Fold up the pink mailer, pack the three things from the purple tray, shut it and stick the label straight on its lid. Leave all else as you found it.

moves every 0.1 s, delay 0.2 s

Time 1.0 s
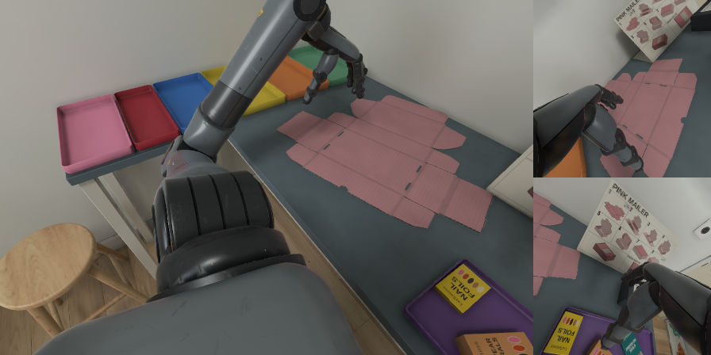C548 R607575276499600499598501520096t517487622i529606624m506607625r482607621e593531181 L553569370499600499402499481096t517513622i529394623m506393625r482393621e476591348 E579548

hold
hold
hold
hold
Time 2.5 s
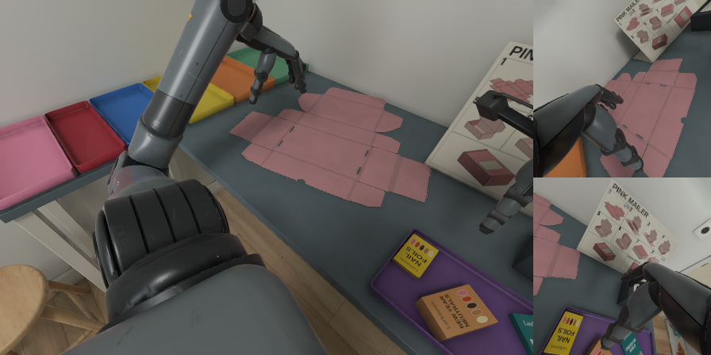C545 R575576319500600499578501563096t517487622i529606624m506607625r482607621e606532228 L483569378499600499422499438096t517513622i529394623m506393625r482393621e426591323 E552545

E379488
E407491
E441494
hold
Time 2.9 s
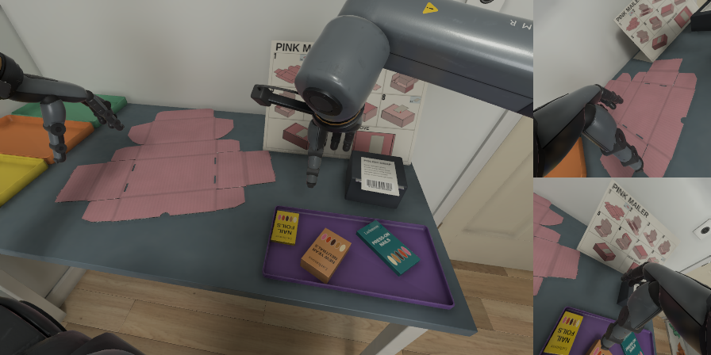C542 R513577344500600499529501596096t517487622i529606624m506607625r482607621e590533287 L404570341500600499470499404096t517513622i529394623m506393625r482393621e388592263 E517542

hold
hold
hold
hold
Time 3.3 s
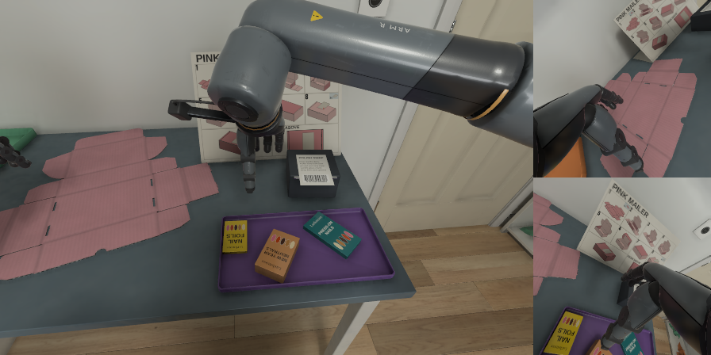C541 R496577344500600499514501599096t517487622i529606624m506607625r482607621e580533299 L389571325500600499485499401096t517513622i529394623m506393625r482393621e384593245 E509541

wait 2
B500500495
B500500483
B500500467
R502500500 L502499501 B500500453
R503500500 B500500442
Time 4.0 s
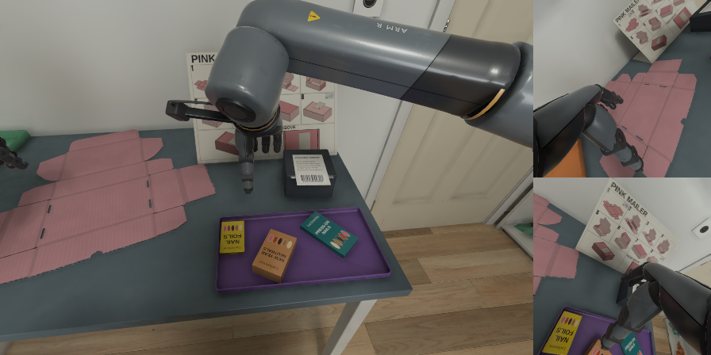C541 R496577344501600499514501599096t517487622i529606624m506607625r482607621e582533298 L389571325500600499485499401096t517513622i529394623m506393625r482393621e385593247 E509541

L502500501 B500500435
B500500430
B500500428
R501500500 B500500430
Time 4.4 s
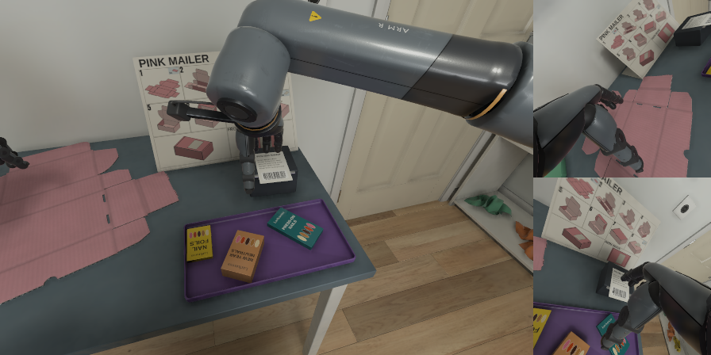C541 R496577344500600499514501599096t517487622i529606624m506607625r482607621e583533296 L389571325500600499485499401096t517513622i529394623m506393625r482393621e385593248 E509541

B500500435
B500500443
B500500454
R498500500 L499500499 B500500468
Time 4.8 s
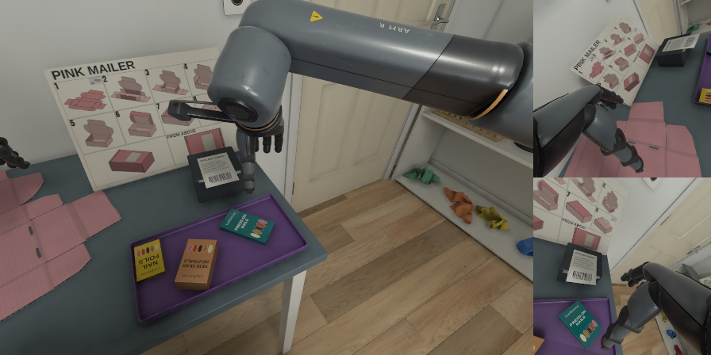C541 R496577344500600499514501599096t517487622i529606624m506607625r482607621e582533297 L389571325500600499485499401096t517513622i529394623m506393625r482393621e384592247 E509541

B500500483
L498500499 B498500495
R498499499 B491500501
B480500502
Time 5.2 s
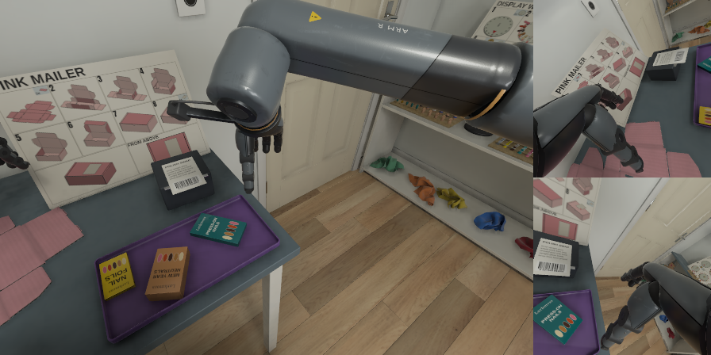C541 R496577344500600499514501599096t517487622i529606624m506607625r482607621e580533298 L389571325500600499485499401096t517513622i529394623m506393625r482393621e384592245 E509541

B469500501
B459500501
L500498497 B450500501
B444500500
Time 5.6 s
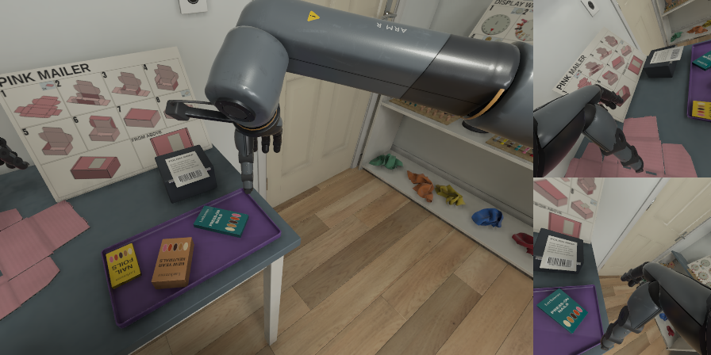C541 R496577344500600499514501599096t517487622i529606623m506607625r482607621e580533296 L389571325500600498485498401096t517513622i529394623m506393625r482393621e384592242 E509541

B439500500
B436500501
B435500501
B436500501
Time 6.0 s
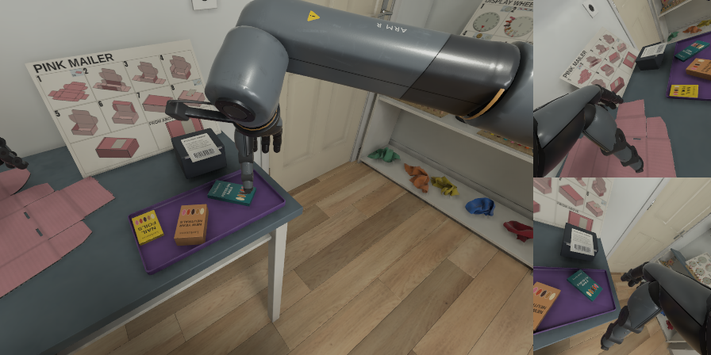C541 R496577344500600499514501599096t517487622i529606623m506607625r482607621e580533295 L389571325500600499485499401096t517513622i529394623m506393625r482393621e383592241 E509541

B439500501
B443500501
B450500500
B458500500
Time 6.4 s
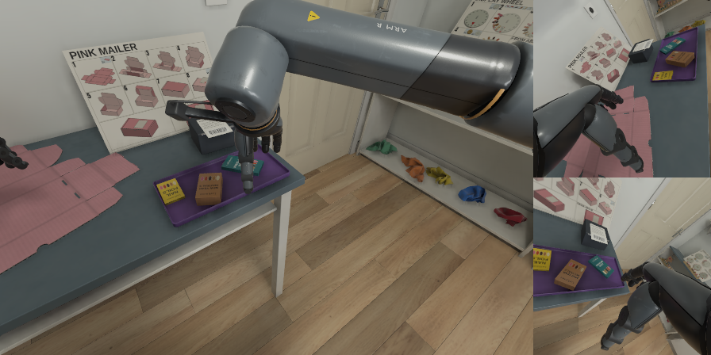C541 R496577344500600499514501599096t517487622i529606623m506607625r482607621e580533296 L389571325500600499485499401096t517513622i529394623m506393625r482393621e384593242 E509541

B468500500
B479500500
B490500500
B498500504
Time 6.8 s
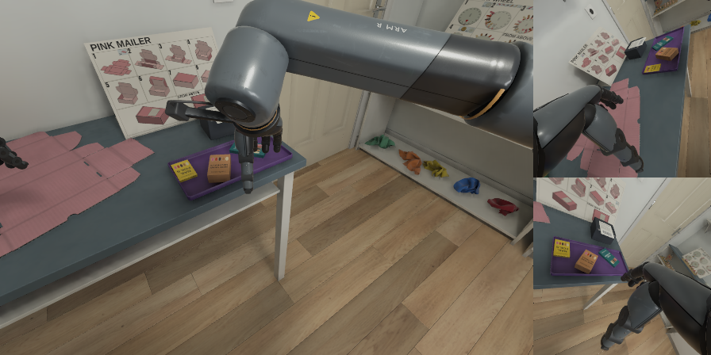C541 R496577344500600500514500599096t517487622i529606623m506607625r482607621e580533299 L389570325500600499485499401096t517513622i529394623m506393625r482393621e384593245 E509541

B501500512
B501500525
L499500498 B500500537
B500500548
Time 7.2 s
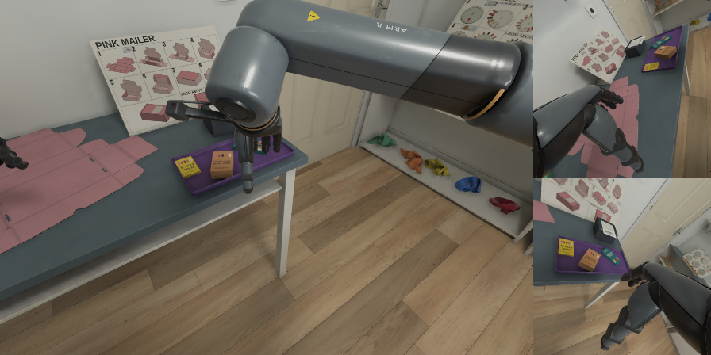C541 R496577344500600499514501599096t517487622i529606623m506607625r482607621e579533299 L389571325500600499485499401096t517513622i529394623m506393625r482393621e383592243 E509541

R498500499 B500500556
L499500500 B500500562
B500500568
B500500573
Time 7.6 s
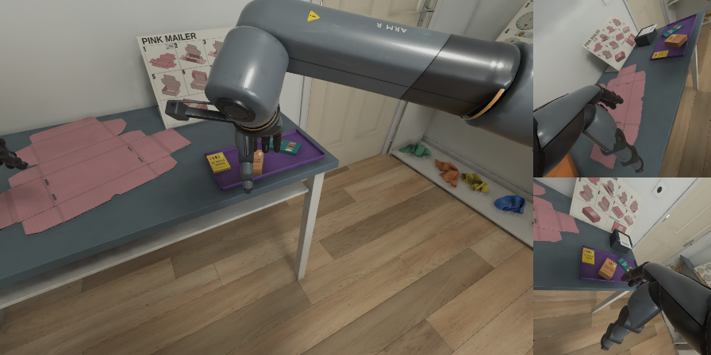C541 R495577344500600499514501599096t517487622i529606623m506607625r482607621e578533301 L389571324500600499485499401096t517513622i529394623m506393625r482393621e383593242 E509541

B500500578
L499500499 B500500579
L500500499 B500500578
B500500576
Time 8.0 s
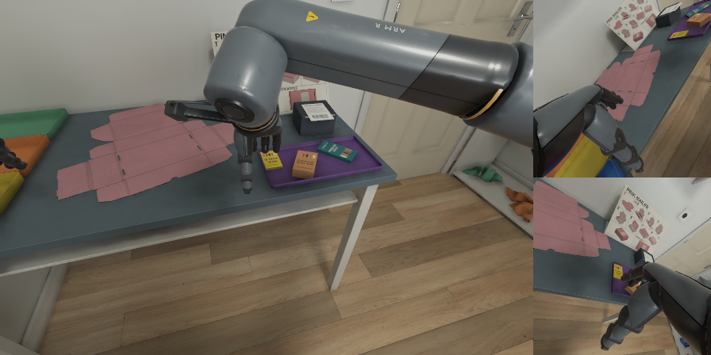C541 R496577344500600499514501599096t517487622i529606623m506607625r482607621e578533301 L388571324500600499485499401096t517513622i529394623m506393625r482393621e383593241 E509541

B500500571
B500500566
B500500558
B500500550
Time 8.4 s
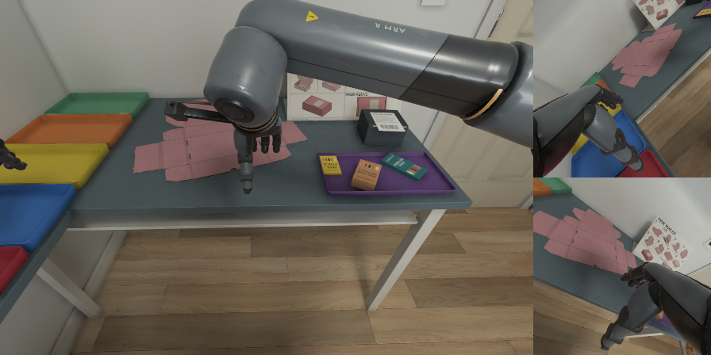C541 R496577344500600499514501599096t517487622i529606623m506607625r482607621e578533301 L388571324500600499485499401096t517513622i529394623m506393625r482393621e384593242 E509541

B500500540
L501499501 B500500529
B500500518
R502500500 L502500501
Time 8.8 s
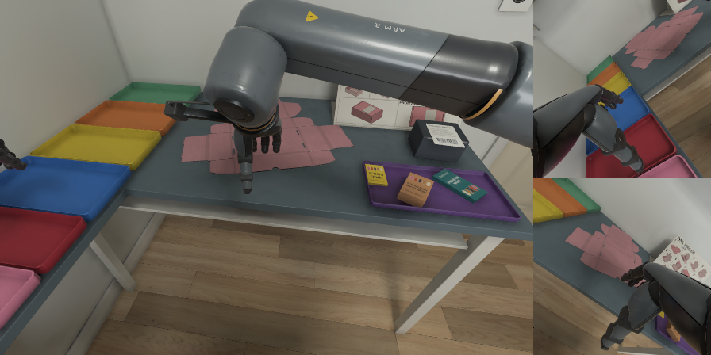C541 R496577344500600499514501599096t517487622i529606623m506607625r482607621e579533300 L388571324500600499485499401096t517513622i529394623m506393625r482393621e384593244 E509541

hold
hold
hold
hold
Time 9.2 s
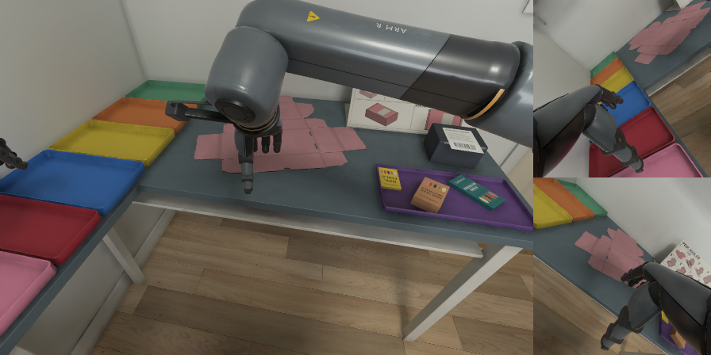C541 R496577344500600499514501599096t517487622i529606623m506607625r482607621e580533299 L389571325500600499485499401096t517513622i529394623m506393625r482393621e384593245 E509541

hold
hold
R499501499499500501500
R497503499498499502500
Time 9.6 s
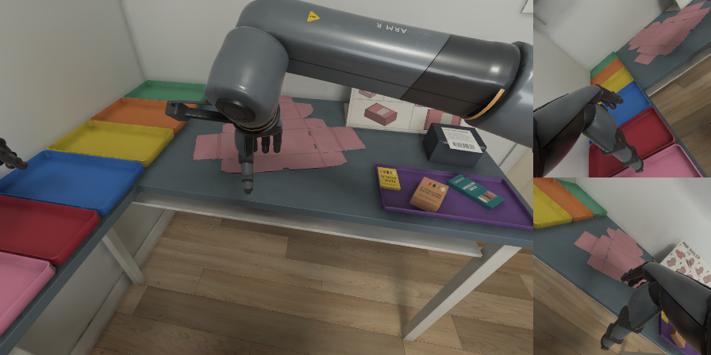C541 R496577344500600499514501599096t517487622i529606623m506607625r482607621e580533299 L389571325500600499485499401096t517513622i529394623m506393625r482393621e384593245 E509541

R496505498498498504500e504501499
R494506497497497506500e506501498
R492507495495496508500e506503499
R490508494493496510500e508505499
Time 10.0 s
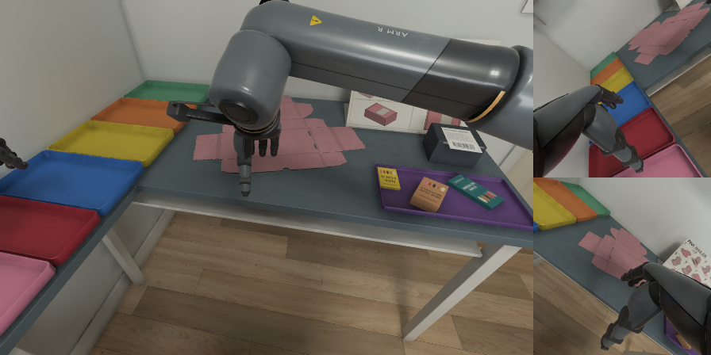C541 R494579343495600496511505599096t517487622i529606623m506607625r482607621e582534299 L389571325500600499485499401096t517513622i529394623m506393625r482393621e384593245 E509541

R489508494493496512500e509506498
R487508493493496514500e510507497
R485506492492496517500e511508497
R484503493491497519500e512508496
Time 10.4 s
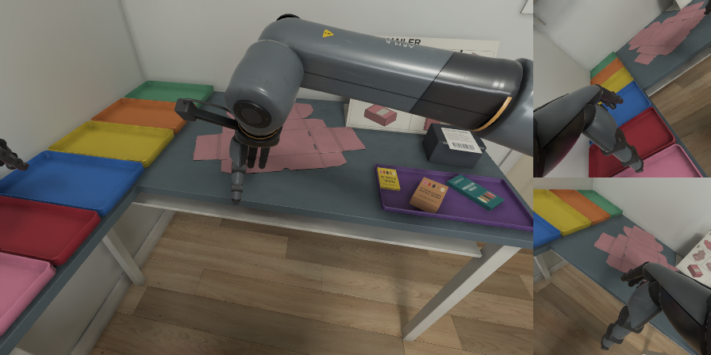C541 R488582339478596484503517599096t517487622i529606623m506607625r482607621e585536298 L389571325500600499485499401096t517513622i529394623m506393625r482393621e384593245 E509541

R484500494490498521500e513508496
R484496495490499524500e515510495
R485491498491502526500e516510494
R487487502490504528500e516512493
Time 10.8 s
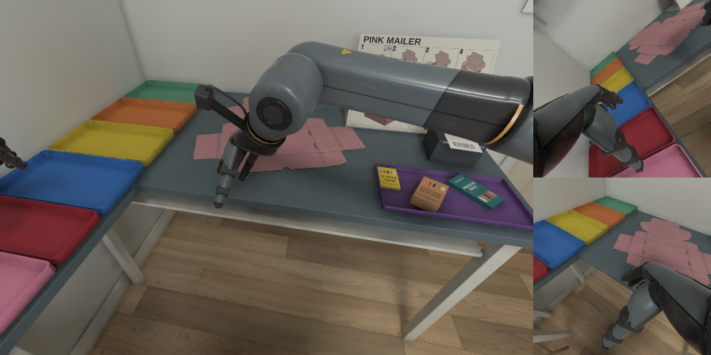C541 R480582336451582470492530595096t517487622i529606623m506607625r482607621e590540296 L389571325500600499485499401096t517513622i529394623m506393625r482393621e384593245 E509541

R491482508490507530500e517512492
R496478516491510531500e517512491
R504476524492514532500e517512490
R513475533492518532500e518512489
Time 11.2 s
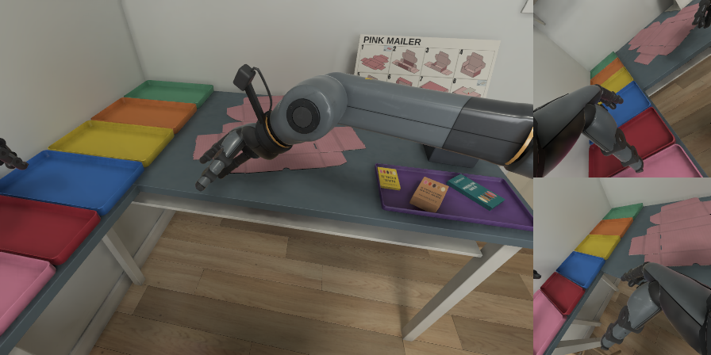C541 R474572339418548467486539591096t517487622i529606623m506607625r482607621e597544293 L389571325500600499485499401096t517513622i529394623m506393625r482393621e384593245 E509541

R524476542492522532500e518512488
R537479550492526531500e518512487
R552485555493530530500e518513486
R565489557493534529500e518512485
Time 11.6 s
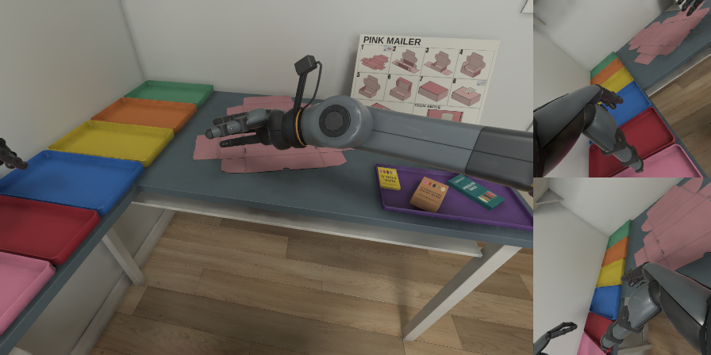C541 R483560359400502494496545589096t517487622i529606623m506607625r482607621e605549288 L389570325500600499485499401096t517513622i529394623m506393625r482393621e384592245 E509541

R575491555491536530500e515514486 Le500498498
R575490548489535530500e511517489
R565487537487531530500e507519492
R554488526485525529500e504519494
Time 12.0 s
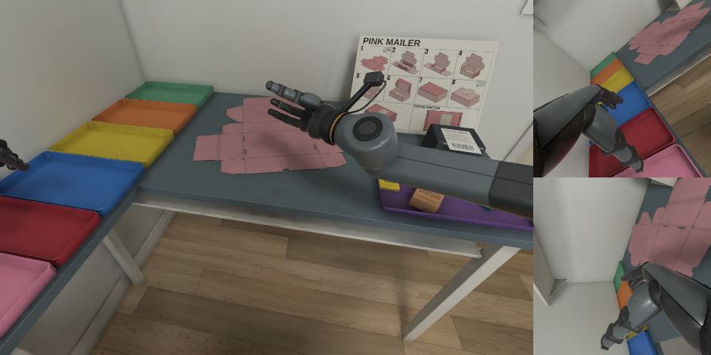C541 R515554384419463545516559579096t517487622i529606623m506607625r482607621e611556282 L389571325500600499485499401096t517513622i529394623m506393625r482393621e384593244 E509541

R547494519483521528500e502521495
R544501514480519528500e500520497
R545510512477518530500e500518497
R544513512475518536500e499513499
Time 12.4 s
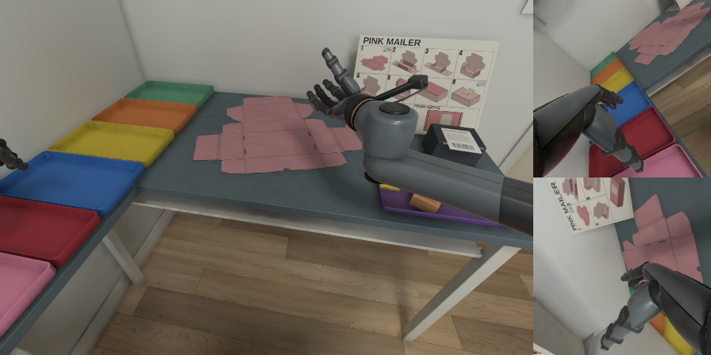C541 R539551395458454578509584554096t517487622i529606623m506607625r482607621e613564280 L389571325500600499485499401096t517513622i529394623m506393625r482393621e384593245 E509541

R542516510473520543500e497507502
R537517506473522548500e496502504
R533518502472525550500e496497505
R526521497471525547500e496494505
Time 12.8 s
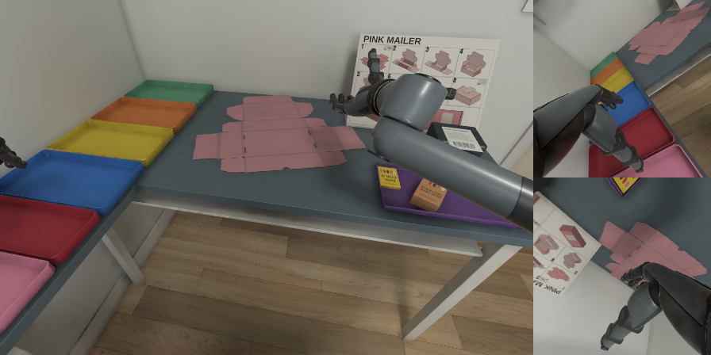C541 R560559400508480598463590522096t517487622i529606623m506607625r482607621e612567280 L389570325500600499485499401096t517513622i529394623m506393625r482393621e384592245 E509541

R522523492472524542500e498492504
R521524487472523536500e501491500
R521523483472521531500e502490499
R519521480473518526500e503489498
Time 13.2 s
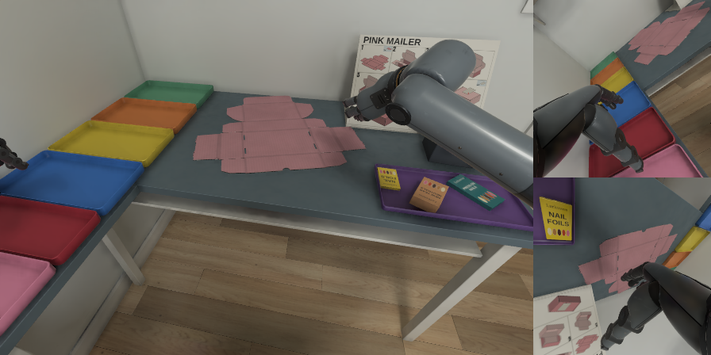C541 R572572396538537585419557512096t517487622i529606623m506607625r482607621e611565281 L389571325500600499485499401096t517513622i529394623m506393625r482393621e384592245 E509541

R518518478475516523500e504489498
R515513477477515521500e505490496
R512508477478514519500e504490496
R509504477479512517500e503490497
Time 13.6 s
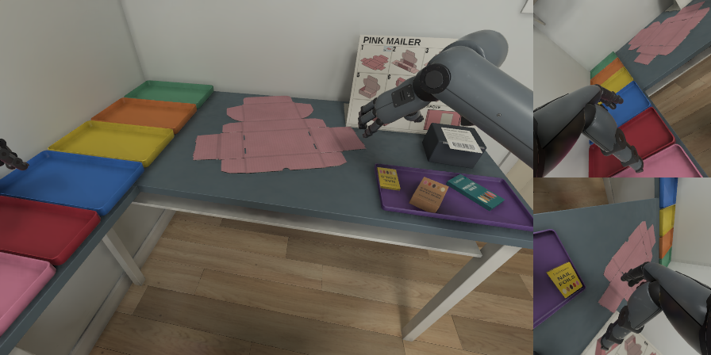C541 R579582385535578552406530518096t517487622i529606623m506607625r482607621e613560279 L389571325500600499485499401096t517513622i529394623m506393625r482393621e384592245 E509541

R505500478481510516500e503491497
R503498480484508515500e503494497
R502495483486507513500e503493497
R502494485487506511500e502493498
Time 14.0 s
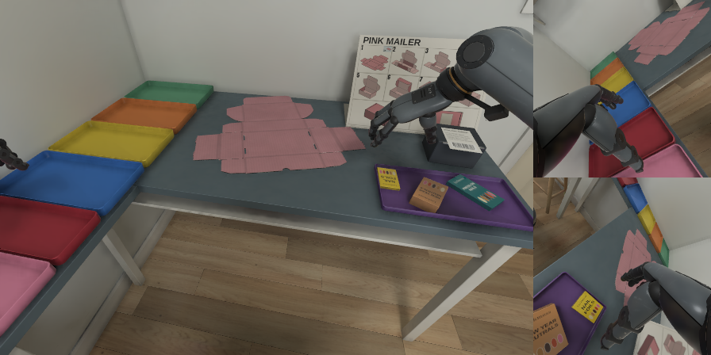C541 R581584373517596520405511528096t517487622i529606623m506607625r482607621e615557278 L389571325500600499485499401096t517513622i529394623m506393625r482393621e384593244 E509541

R501494487489505509500e501495499
R500494489491504508500e501496499
R500495491493503506500e501497499
R500496494495502505500e501498500
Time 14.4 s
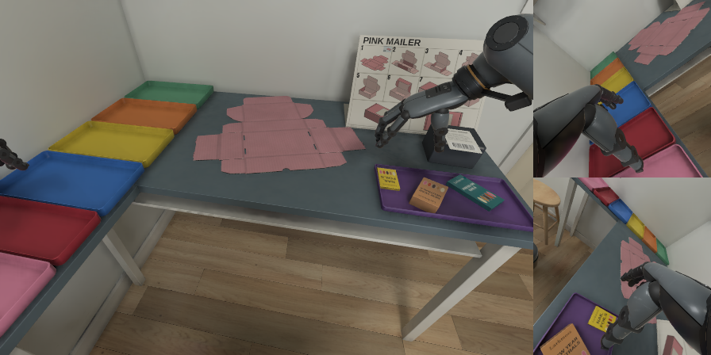C541 R581581368506600505406504533096t517487622i529606623m506607625r482607621e616555277 L389571325500600499485499401096t517513622i529394623m506393625r482393621e384593244 E509541

R500497496497501503500
hold
R500500499
hold
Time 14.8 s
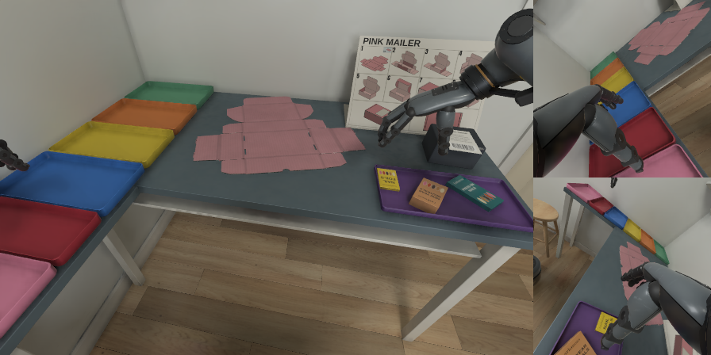C541 R581580365501600500406501535096t517487622i529606623m506607625r482607621e616555276 L389572325500600499485499401096t517513622i529394623m506393625r482393621e384593244 E509541

hold
L514499504t500498501i500502501m500503500r500503500e496497500
L527499508500499500500t500492502i499508501m500508500r501508500e495494502
L533500510t500489501i499511501m500512500r501512500e496494505
L535500511500499500500t500490501i499512500m500512500r501512500
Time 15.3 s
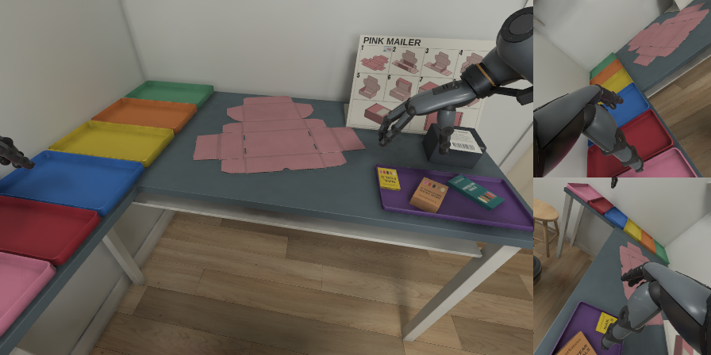C541 R581579365501600500406501535096t517487622i529606623m506607625r482607621e616554277 L395571326500600498486499401096t517510623i529397624m506396625r482397621e383591245 E509541

L537501511500498500500t500489500i499511500m500512500r501512500
L538501512t500489500i499510500m500511500r501511500
L539501513501499499500i500504500m500502500r500506500
L539501514501499499500t500499500i500501500m500501500r500501500
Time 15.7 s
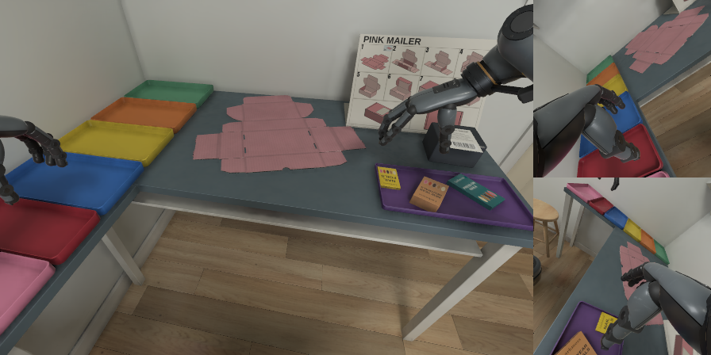C541 R581579365501600500406501535096t517487622i529606623m506607625r482607621e616554277 L410571332500600498488498401068t517496624i527412625m506412625r484412621e381586249 E509541

L539502516500498500500t500498500i500502500m500503500r500502500
L540502518t500490500i500506500
L541503518501499499500t500499500i500502500m500502500r500502500
L542504519501499499500t500496500i500503500m500502500
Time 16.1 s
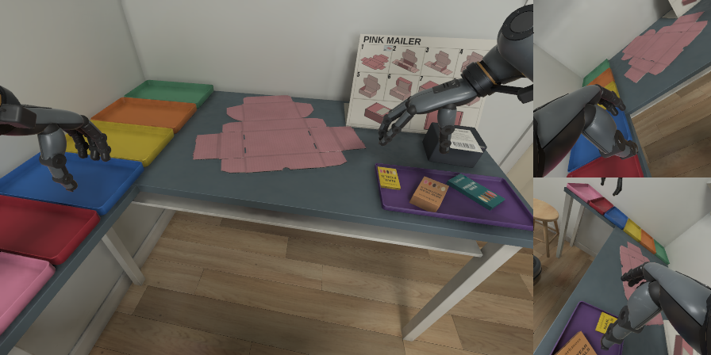C541 R581579365501600500406501535096t517487622i529606623m506607625r482607621e616554277 L428572339499600498490498400059t517491624i527416625m506415625r484415621e379576257 E509541

L542504521501499499500t500503500i500499500m500501500
L541503522501498499500i500499500
L536503522501498499500e508467528
L532502522501498499500e514496538
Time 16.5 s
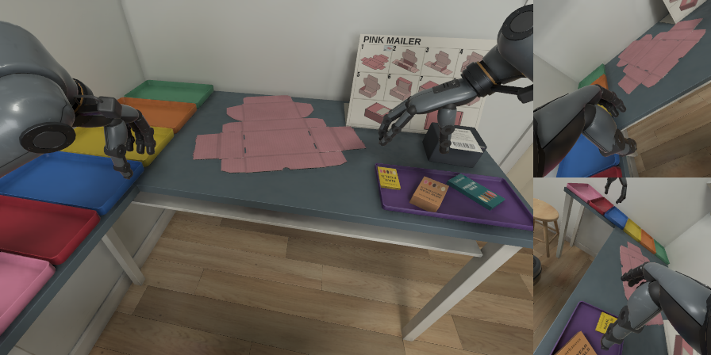C541 R581579365501600500406501535096t517487622i529606623m506607625r482607621e616554277 L446574348500600498493498400056t517489624i527417625m506416625r484416621e379558267 E509541

L533503524e520515545
L535505526501499499500
L536505527501498500500
L535505528
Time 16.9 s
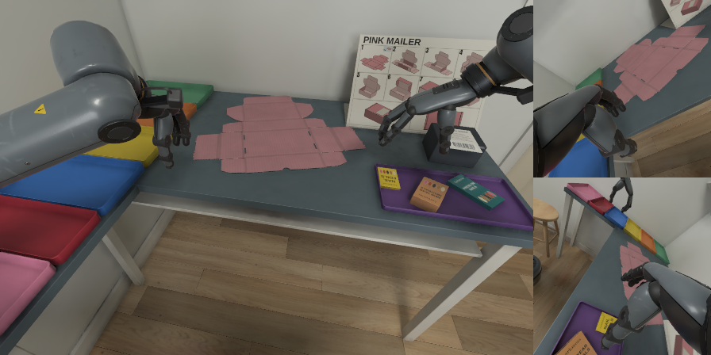C541 R581579365501600500406501535096t517487622i529606623m506607625r482607621e616554276 L461575358500600499495499400057t517490624i527416625m506416625r484416621e388560286 E509541

L532505529500499500500
L530506530500498499500m500499500
L528507530501497499500
L528508531501497500500
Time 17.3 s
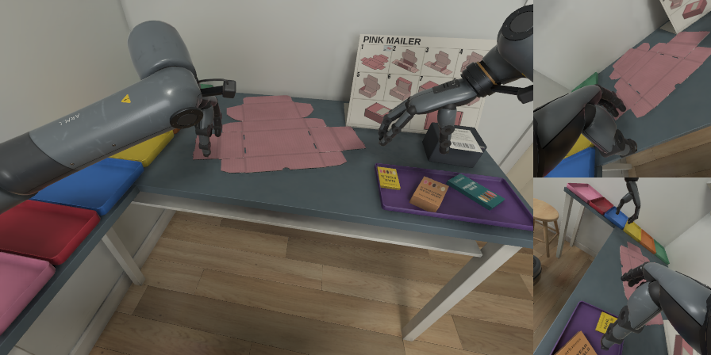C541 R581579365501600500406501535096t517487622i529606623m506607625r482607621e616554277 L475578371500600498498498400057t517490624i527416625m506416625r484416621e402565302 E509541

L527509532501497500500
L526511532
L526513532501498499500
L525515531501497499500
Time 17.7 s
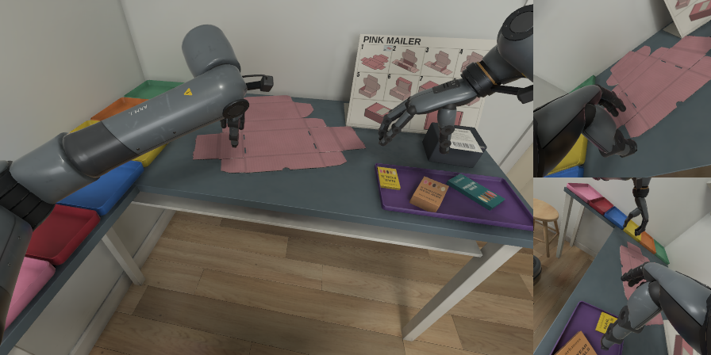C541 R581579365501600500406501535096t517487622i529606623m506607625r482607621e616554277 L487582385500600498502498400058t517490624i527416625m506415625r484416621e416566312 E509541

L523517529501497500500
L521518529501497500500
L519518529
L518518529501498499500
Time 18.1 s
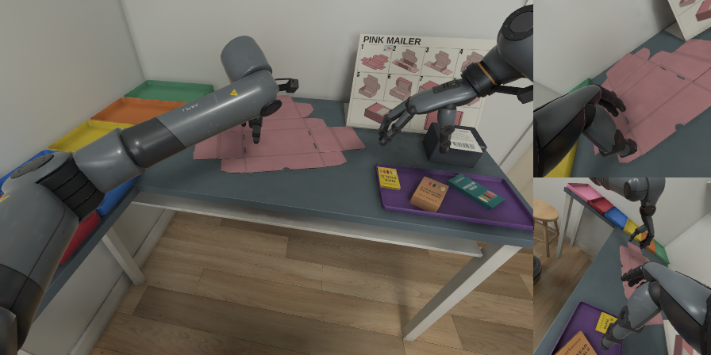C541 R581579365501600500406501535096t517487622i529606623m506607625r482607621e616554277 L498589398500600498506498400058t517490624i527416625m506415625r484416621e431567318 E509541

L516517529501497499500
L515516529
L513516528501498500500
L513516527501498500500
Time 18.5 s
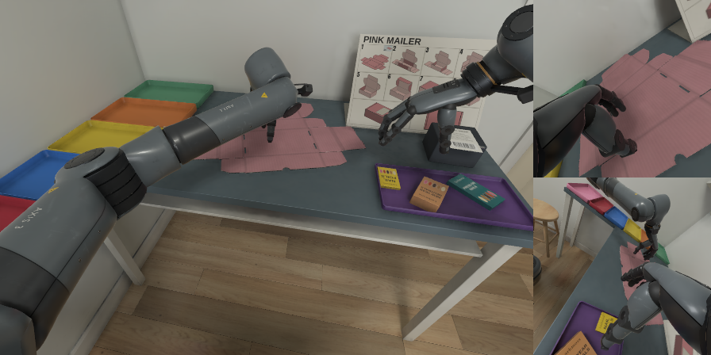C541 R581579365501600500406501535096t517487622i529606623m506607625r482607621e616554277 L505596411500600498510498400058t517490624i527416625m506415625r484416621e447566320 E509541

L509511520501498499500
L503505509
hold
L498501500
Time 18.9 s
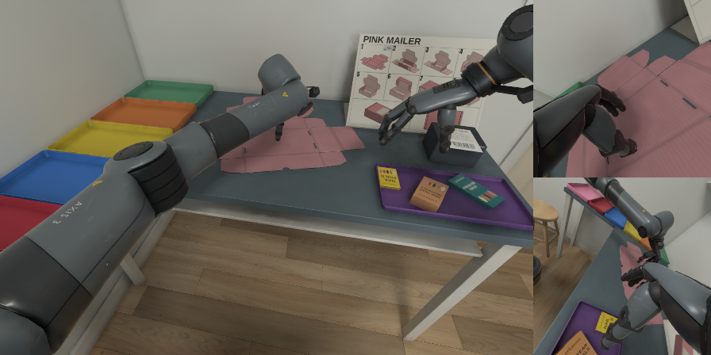C541 R581579365501600500406501535096t517487622i529606623m506607625r482607621e616554276 L509600419500600499512499401058t517490624i527416625m506415625r484416621e460564320 E509541

hold
hold
L501505500
L501509500
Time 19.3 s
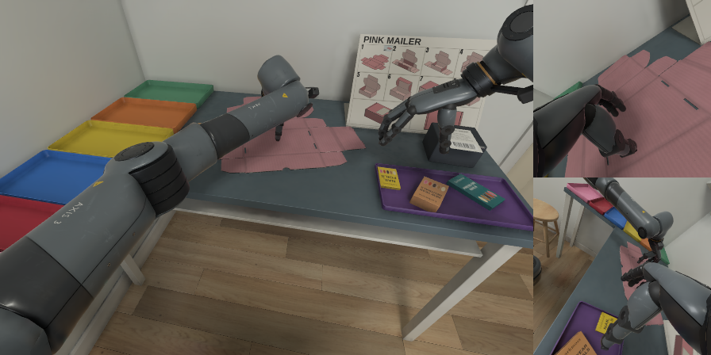C541 R581579365501600500406501535096t517487622i529606623m506607625r482607621e616554277 L509601419500600499512499401058t517490624i527416625m506415625r484416621e460564320 E509541

L501513500
L502514501499501500500
L502514502
L501513502
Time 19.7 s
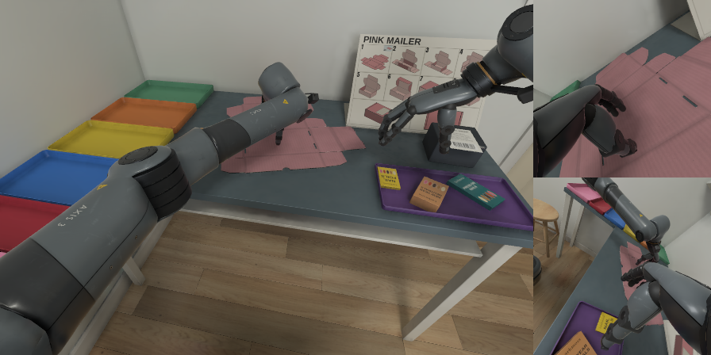C541 R581579365501600500406501535096t517487622i529606623m506607625r482607621e616554277 L510606419500600499511498401058t517490624i527416625m506415625r484416621e462566319 E509541

L501512501
L501510501
L501506500
hold
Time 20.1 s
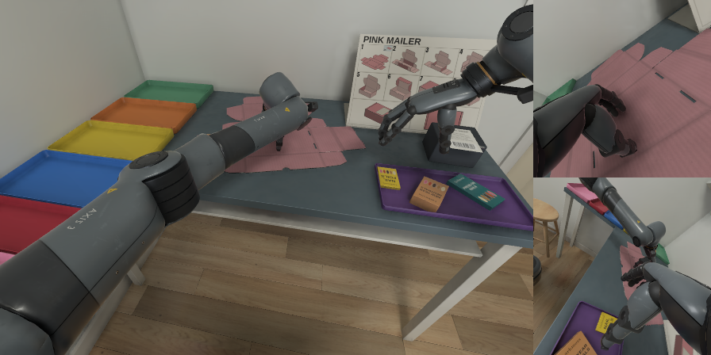C541 R581579365501600500406501535096t517487622i529606623m506607625r482607621e616554277 L510611420500600498511498401058t517490624i527416625m506415625r484416621e464568318 E509541

hold
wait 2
L500502500
L500503500
L500503500
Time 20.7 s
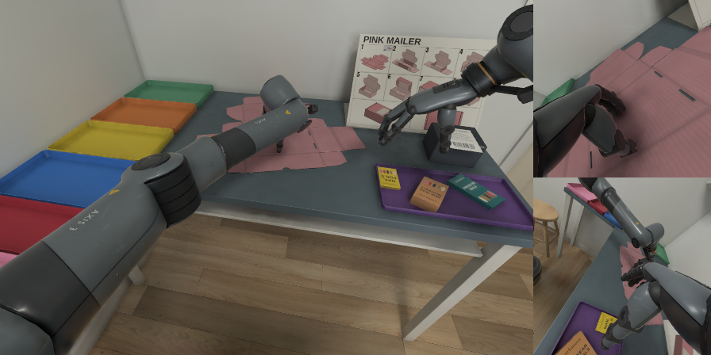C541 R581579365501600500406501535096t517487622i529606623m506607625r482607621e616554277 L511612420500600498511498401058t517490624i527416625m506415625r484416621e464568318 E509541

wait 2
L499501500
L499502500
hold
L499502500500500500500
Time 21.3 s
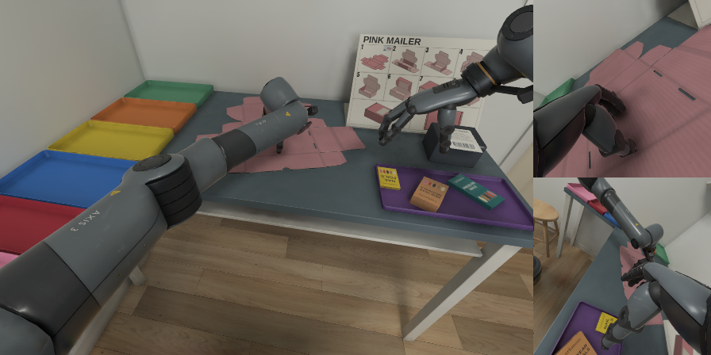C541 R581579365501600500406501535096t517487622i529606623m506607625r482607621e616554277 L510613420500600499511499401058t517490624i527416625m506416624r484416621e464568318 E509541

Lt500501500
Lm500501500
hold
L497503495
L495503490500501500500
L493502487500502500500
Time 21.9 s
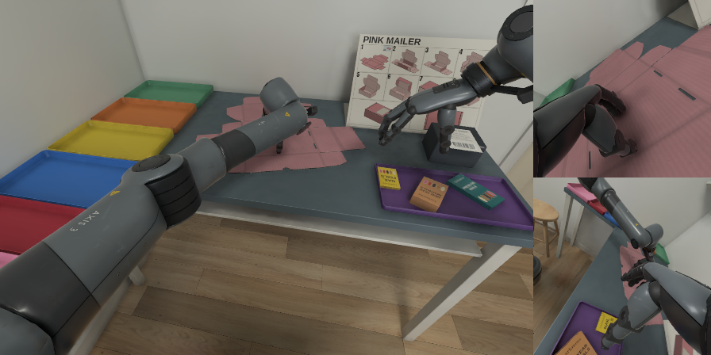C541 R581579365501600500406501535096t517487622i529606623m506607625r482607621e616554277 L510613420500600499511499401058t517490624i527416625m506416624r484416621e462569319 E509541

L492502485500502500500t499502500
L492502484500502500500m500499500e471506499
L493502483500503500500t498503499
L493502482499503500500
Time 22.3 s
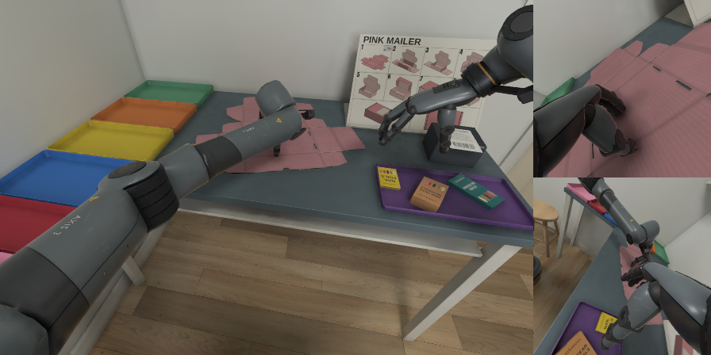C541 R581579365501600500406501535096t517487622i529606623m506607625r482607621e616554277 L508613414501600500509499400056t518489624i527416625m506417624r484416621e450573319 E509541

L493502482499503500500t498503499
L493502482500504501500t499502500
L493501481500504501500t501500501
L493501481499504500500t501499501m500502501
